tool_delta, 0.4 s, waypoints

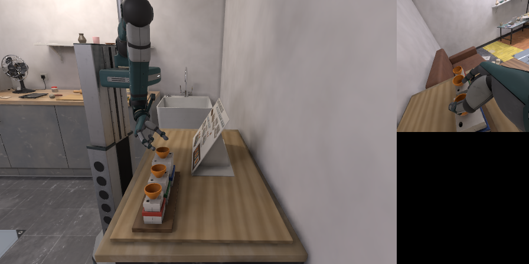R -143 322 720, 79 51 -34, -48 17 -86, 40, tips 15 9 124, 15 84 125, 7 44 74. Base. Camera 528, 1 36 93, 100 -2 0

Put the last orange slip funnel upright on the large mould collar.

R511595454490460505499t500500500i500500500m500500500 B500500500
